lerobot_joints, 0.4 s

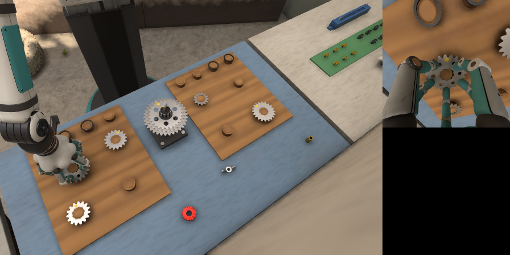R joints 22 56 90 0 34 -50, 594 -214 40, 0 0 -100, 88 48 0, 56, tips 0 -38 146, 33 -10 146, 20 28 145, -20 29 146, -33 -11 146. Torso joints 805. Base. Camera 942 21 770, -43 20 -88, 33 94 5
{"j1.pos": 21.9, "j2.pos": 56.3, "j3.pos": 89.9, "j4.pos": 0.0, "j5.pos": 33.6, "j6.pos": -50.3, "grip.pos": 35, "thumb_x.pos": 0.0, "thumb_y.pos": -37.9, "thumb_z.pos": 145.9, "index_x.pos": 33.0, "index_y.pos": -10.4, "index_z.pos": 145.6, "middle_x.pos": 20.5, "middle_y.pos": 28.2, "middle_z.pos": 145.4, "ring_x.pos": -20.4, "ring_y.pos": 28.5, "ring_z.pos": 145.6, "little_x.pos": -32.9, "little_y.pos": -10.7, "little_z.pos": 145.6, "t1.pos": 805.0, "forward.pos": 0.0, "left.pos": 0.0, "turn_left.pos": 0.0}

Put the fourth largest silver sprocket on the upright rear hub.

{"j1.pos": 21.8, "j2.pos": 57.0, "j3.pos": 89.5, "j4.pos": 0.0, "j5.pos": 33.2, "j6.pos": -50.2, "grip.pos": 41, "thumb_x.pos": 0.0, "thumb_y.pos": -40.2, "thumb_z.pos": 146.6, "index_x.pos": 37.6, "index_y.pos": -11.9, "index_z.pos": 146.6, "middle_x.pos": 23.3, "middle_y.pos": 32.5, "middle_z.pos": 146.5, "ring_x.pos": -23.7, "ring_y.pos": 32.7, "ring_z.pos": 146.5, "little_x.pos": -37.8, "little_y.pos": -12.7, "little_z.pos": 146.7, "t1.pos": 805.0, "forward.pos": -0.1, "left.pos": 0.0, "turn_left.pos": 0.0}
